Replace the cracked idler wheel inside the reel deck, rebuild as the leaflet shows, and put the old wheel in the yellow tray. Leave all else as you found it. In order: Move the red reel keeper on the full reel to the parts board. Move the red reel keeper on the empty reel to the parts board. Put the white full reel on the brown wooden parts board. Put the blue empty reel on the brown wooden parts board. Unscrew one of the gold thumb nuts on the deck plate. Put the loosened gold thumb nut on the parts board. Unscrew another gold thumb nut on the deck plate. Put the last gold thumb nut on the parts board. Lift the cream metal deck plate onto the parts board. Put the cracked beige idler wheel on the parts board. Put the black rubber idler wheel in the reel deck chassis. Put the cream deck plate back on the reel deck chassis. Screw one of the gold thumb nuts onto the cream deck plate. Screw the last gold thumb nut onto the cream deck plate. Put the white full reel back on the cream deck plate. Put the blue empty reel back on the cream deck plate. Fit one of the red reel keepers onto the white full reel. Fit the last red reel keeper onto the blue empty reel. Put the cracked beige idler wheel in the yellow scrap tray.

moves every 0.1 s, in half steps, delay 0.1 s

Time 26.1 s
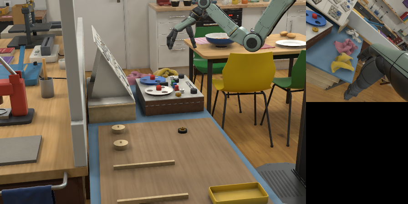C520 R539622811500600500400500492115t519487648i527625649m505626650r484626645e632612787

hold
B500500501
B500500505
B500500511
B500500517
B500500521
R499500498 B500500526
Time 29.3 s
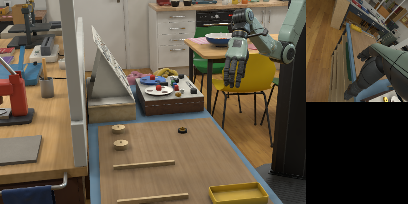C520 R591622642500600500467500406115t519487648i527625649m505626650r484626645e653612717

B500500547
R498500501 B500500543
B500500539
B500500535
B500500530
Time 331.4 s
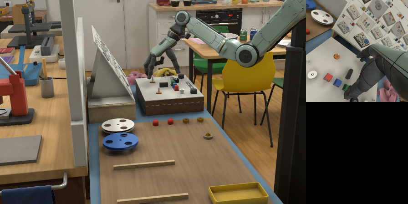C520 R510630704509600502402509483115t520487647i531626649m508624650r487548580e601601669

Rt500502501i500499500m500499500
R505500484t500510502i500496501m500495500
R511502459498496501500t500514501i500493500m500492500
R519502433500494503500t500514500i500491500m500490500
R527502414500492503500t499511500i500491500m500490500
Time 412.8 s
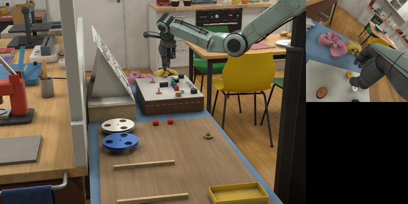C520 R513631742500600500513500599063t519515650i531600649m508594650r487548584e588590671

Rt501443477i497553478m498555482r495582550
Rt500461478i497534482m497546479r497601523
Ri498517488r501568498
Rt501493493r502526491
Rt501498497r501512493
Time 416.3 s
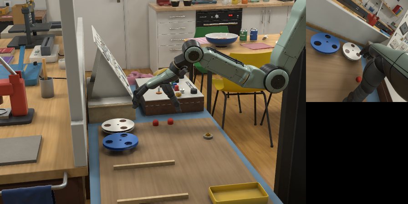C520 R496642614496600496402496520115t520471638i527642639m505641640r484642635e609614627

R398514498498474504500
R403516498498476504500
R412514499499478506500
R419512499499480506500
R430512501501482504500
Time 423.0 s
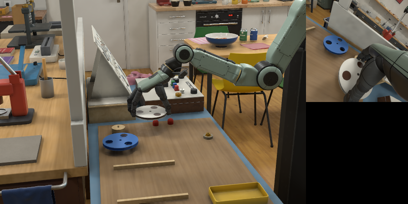C520 R500643615493600494401492487115t518479643i527612651m505615650r484611645e617617632

R619478520499496496500
R609476540499494496500
R559474574
R498476607501496494500t498512502m501490500r500496500
R459484624
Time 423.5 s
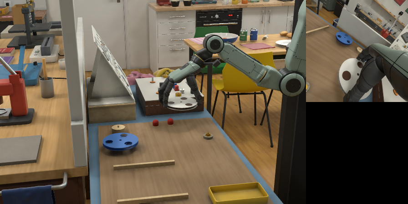C520 R524636628494600493402493484115t519479643i527612651m505614650r484610646e630621636

R447490628500498497500
R447494626502498499500
R452496625502496499500
R454496618
R455498612
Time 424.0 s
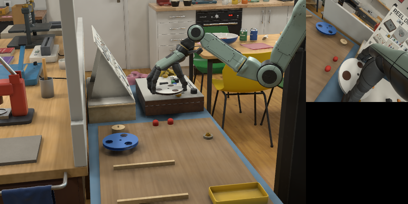C520 R510634662497600493402495480115t519479643i527612651m505614650r484611646e612613651

R463506586501500502500
R477514555
R491510527
R498502507503500500500
hold
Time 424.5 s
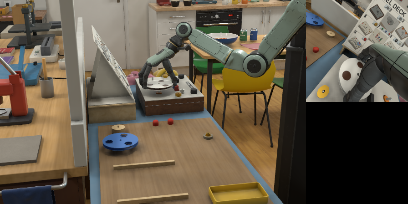C520 R503636680496600493402495480115t519479643i527612651m505614650r484611646e606609658

R500500497
hold
hold
R502498499
R503498498
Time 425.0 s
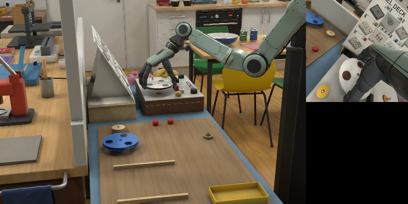C520 R503636679497600493402495480115t519479643i527612651m505614650r484611646e606609658

hold
hold
R499506498498500501500
R499514498500500503500
R499516498
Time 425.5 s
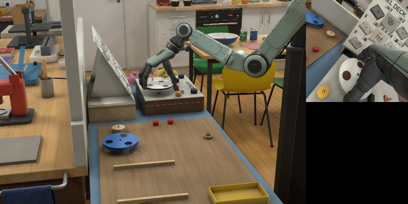C520 R503638679496600493402494480115t519479643i527612651m505614650r484611646e607609657

R499514498
R500514500
R502516499
R502516499
R500514500t502510503i498487501m501493500r501497500
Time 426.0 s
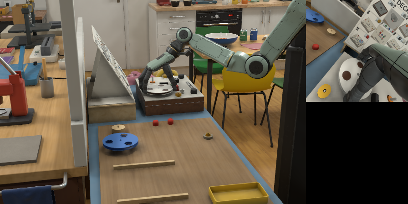C520 R503642679495600493402494480115t519479643i527612651m505614650r484611646e608610657

Rt498503501i499496500m500498500r500499500
Rt499500500i500501500m500501500r500501500
Rt499500499
Rt500500499m500501500r500501500
Rt500500499i500500501m500501500r500501500
Rt502497498i500503500m500503500r500503500
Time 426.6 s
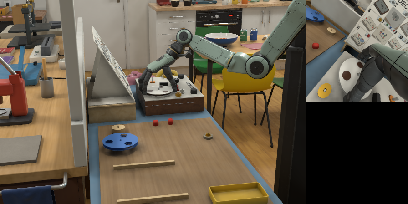C520 R503643679495600493402494480115t519476641i527614650m505616650r484612646e608610657

Rt501494496i500508499m500510500r500509500
Rt500490494i500516495m501518496r500516498
Rt498490492i500520491m501520491r500518494
Rt499492493i500518490m500515490r500518491
Rt501497496r500514492
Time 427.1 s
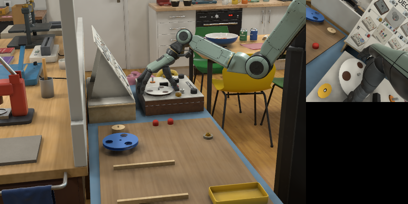C520 R503643679495600493402494480115t518464633i527633644m505636644r484631642e608610657

Rr500508495
Rt500501502
Rt500501503r500501499
Rt500502503
hold
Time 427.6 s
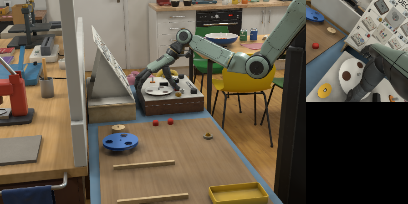C520 R503643679495600493402494480115t519464634i527641639m505641640r484642635e608610657

Rt500503502
R502492499t500503502
R502474499t500504502
R504456492t500503501
R511448474t500502501
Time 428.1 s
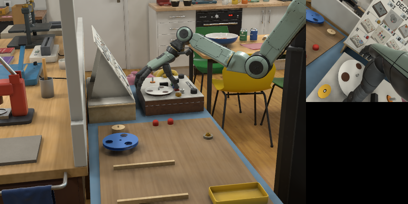C520 R503638678495600493402494480115t520470637i527641639m505641640r484642635e608610657

R521456449
R532478423499498498500
R540494407
R542500403500498500500
R540502404500496500500
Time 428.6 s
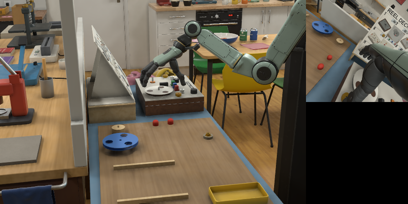C520 R512632657495600494402494479115t520470638i527641639m505641640r484642635e616616647

R540502404
R540502404
R540504404497498500500
R537510404497496500500
R530514404
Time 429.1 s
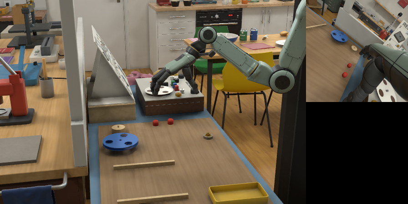C520 R523633630495600493403494477115t520470638i527641639m505641640r484642635e628621637

R505518408
R467520417500498500500
R435518429500496500500
R419518436
R414516440498498501500
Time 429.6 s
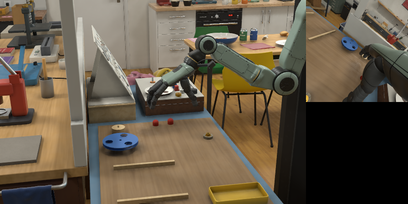C520 R513638608496600494403495475115t520470638i527641639m505641640r484642635e621619631

R415516441
R416516443500498503500
R415514444
R415514444500498503500
R415516444
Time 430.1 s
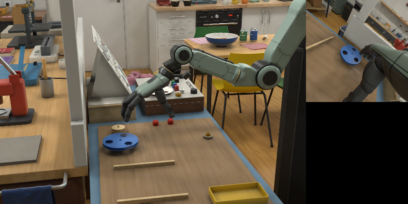C520 R490643592497600494404495473115t520470638i527641639m505641640r484642635e601609624

R420514448
R427512450498498504500
R433512455
R445516464
R458518474500500503500
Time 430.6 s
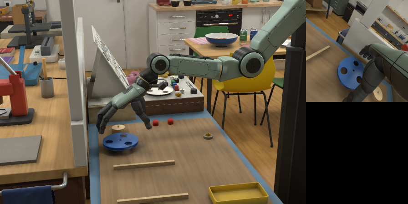C520 R471648578496600493404495472115t520470638i527641639m505641640r484642635e584594616

R477512490
hold
hold
hold
R498500501
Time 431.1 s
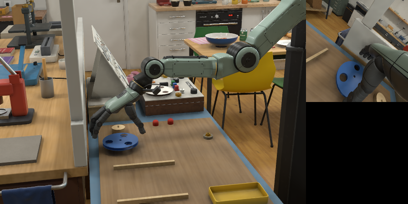C520 R468649576495600493404494472115t520470638i527641639m505641640r484642635e581591615

hold
R498508501
R501520504
R501528504
R501528502
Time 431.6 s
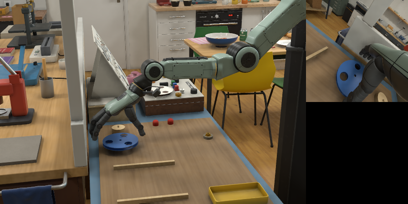C520 R468653577495600493404494472115t520470638i527641639m505641640r484642635e581591615

R500520500
R500512500
hold
hold
Rt500502500i500498501m500499501r500498501
Rt500505503i500495504m500496504r500495504
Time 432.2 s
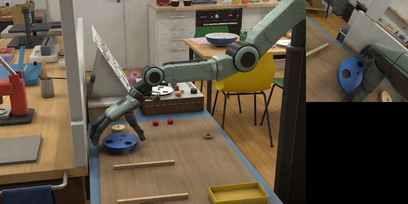C520 R468656577495600493404494472115t520470638i527641639m505641640r484642635e581591615

Rt500508505i500491506m500492506r500492506
Rt500510507i500489507m500490507r500490507
Rt500508505i500489506m500489506r500489506
Rt500499500i500489505m500489504r500489504
Rt500493494i500489503m500489502r500489502
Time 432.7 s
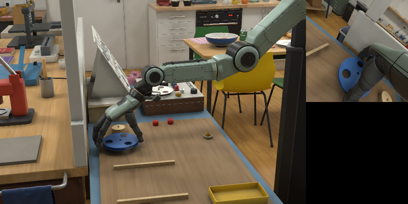C520 R468656577495600493404494472115t520478643i527629647m505630648r484631643e581591615

Ri500490501m500489501r500489501
Ri500491500m500490500r500489500
Ri500496500m500495500r500495500
Ri500496500m500495500r500496500
Rt500505502m500498500r500496500
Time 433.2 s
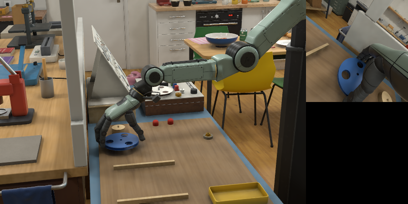C520 R468656577495600493404494472115t520471638i527614650m505615650r484614645e581591615

Rt500513505i500492501m500496500
Rt501521508i500487501m500493500
Rt500522507i499484501m500491500
Rt499520506i499482501m501489500r500495500
Rt497517504m501487500
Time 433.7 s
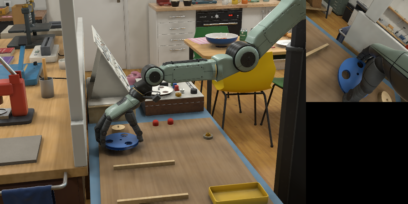C520 R468656577495600493404494472115t523481643i528614650m504616649r483612645e581591615

Rt495516503i499480501
Rt494516502r501494501
hold
Rt493515502
hold
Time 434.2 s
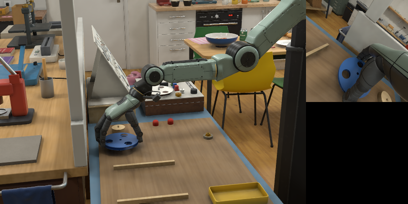C520 R468656577496600493404494472115t522481644i528614650m505616649r483612646e581591615

R500500500
R500496500
R500494500t494514501i499480501r501495500
R500490500
hold
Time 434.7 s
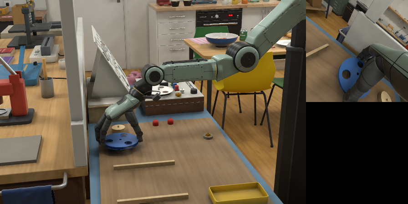C520 R468655577495600493404494472115t520481644i528614650m505616650r484612646e581591615

hold
hold
R500490500
R504480502t495513502m502487500
R521472514
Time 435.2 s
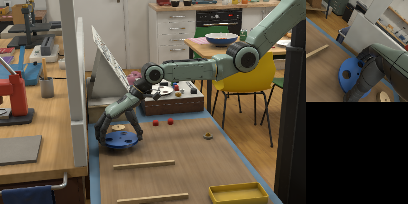C520 R468653577495600493404493472115t519481643i528614650m505616650r484612646e582592615

R542470528
R558476539500502500500t496512502i498480501
R565484546
R569488548500502497500
R578486553
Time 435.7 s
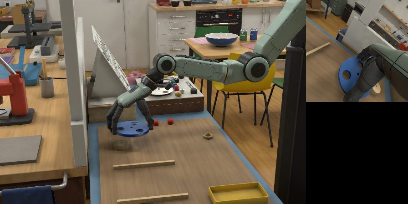C520 R480647585494600493404492473115t518480643i528613650m506616650r484612646e594603620

R586484560t497512502r501494500
R594484564500502497500
R599482568
R603480570502502496500t498512502m500488500
R603480572502502496500
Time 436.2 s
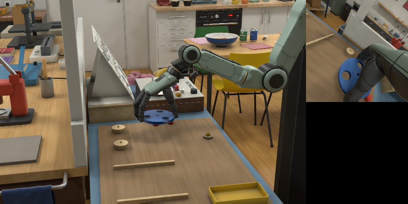C520 R507641604494600493404493475115t518479643i528612650m506615650r484611645e620618630

R589480581502502496500
R573480593
R536480606502502496500t499513503i498482501r500494501
R494482618
R468488623500502497500
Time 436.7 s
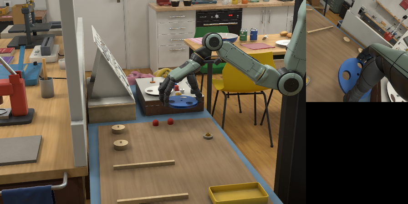C520 R524635630495600494403493477115t520479643i528612650m505615650r484610646e629621637

R461494623500504497500
R462496622
R465496622502502499500
R465498622503504500500
R464498621503504500500
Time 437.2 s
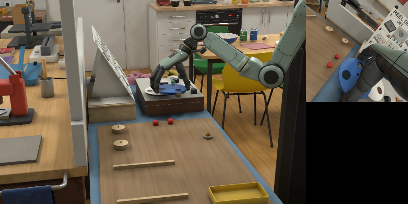C520 R514634664496600494402495479115t521479643i527612650m505614650r484610646e615615651

R463500619
R462500622503504500500t496513502m502489501r501496500
R464498621
R465498619503504500500
R466498614
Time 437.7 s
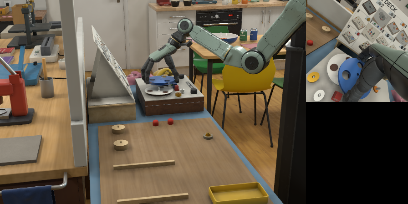C520 R503634697497600495402496481115t521479643i527612650m505615651r484610646e602602669

R467498605
R475502582503502500500
R482508556
R490508530
R497504510502502503500
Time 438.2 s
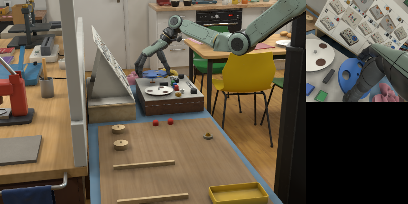C520 R496635721498600495402497482115t521479643i527612650m505615651r484610646e594589681

hold
R500500497
hold
R499504498503500500500
R496510498508500501500
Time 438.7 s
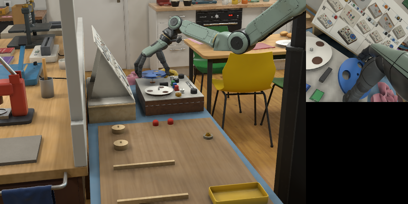C520 R496636721496600496402496483115t521479643i527612650m505615651r484610646e594590681

R498516497
R499516496
R499516498
R500518500
R502518499
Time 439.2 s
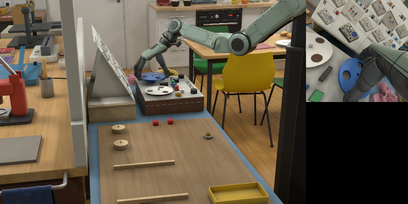C520 R495640721496600499402496483115t520479643i527612650m505615651r484611646e595592679

R502516499t496513503i499484501m501490500r501496500
R502510499t496506502i500493501m500496500r501498500
Rt501500500i500501500m500500501r499500500
R500500500t501500499m500501500r500501500
Rt501500499
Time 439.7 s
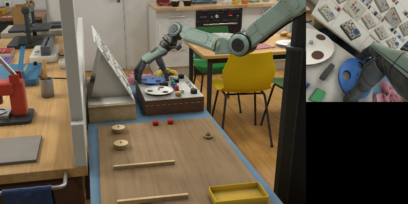C520 R496643721496600499402496483115t520478643i528614650m505616651r483612646e595592679

Rt500500499i499500500m500501500r500501500
Rt500499499i500502500m500502500r500502500
Rt500495497i500507500m500507500r500507500
Rt501491495i500514498m500516496r500512499
Rt498489494i500517493m500519491r500519495
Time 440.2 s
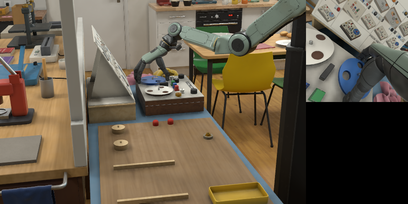C520 R496643721496600499402496483115t520473640i527620650m505622651r484617646e595592679

Rt499490490i500518489m500516490r500521491
Rt499495494m500510493r500515492
Rt500499498r500509494
Rt500502502
Rt500502503
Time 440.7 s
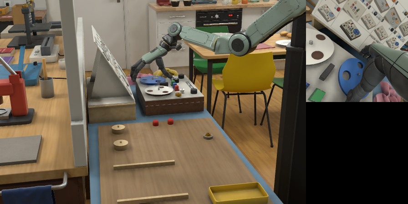C520 R495643721496600499402496483115t519462631i528641639m505642640r483641636e595592679

Rt500502503
hold
Rt500502502
Rt500503502
R502488499t500497497i500507495m500506495r500506495
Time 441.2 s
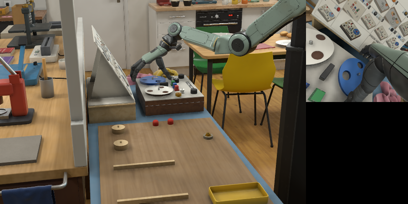C520 R495643721496600499402496483115t519466636i528641639m505642640r483642635e595592679

R500466500t500496494i500507494m500507494r500507494
R500452500t501498497
R500448500t500501500
R500462500
hold
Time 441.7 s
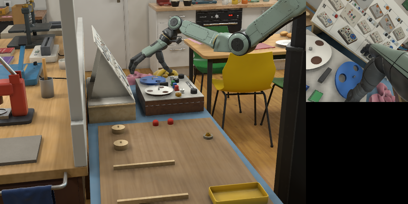C520 R496633721496600500402496483115t520464632i528648633m505649634r483649629e594591680

R500498500
hold
hold
Ri500499501
Rt500504504i501495506m501496503r500489504
Rt503511510i502487512m502489509r500448507
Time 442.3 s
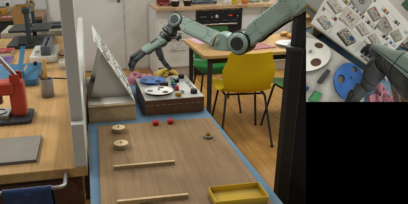C520 R496632721496600499402496483115t519465634i528647635m505648634r483647630e594591680

Rt501518512i503481514m503482513r501411481
Rt502518510m502482512r503420455
Ri501489505m501488507r508457447
Rt499506502r503488473
Rr500498492
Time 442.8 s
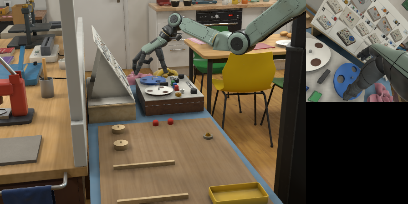C520 R496632721496600499402496483115t521487647i531625649m508627649r487549584e594591680

Rr500500495
R503500485t499508501i500497500m500496500
R507500460500502500500t499511501i500494500m500492500
R509500433500504500500t500513501i500492500m500490500
R513500412502504499500t500511500i500491499m500490500
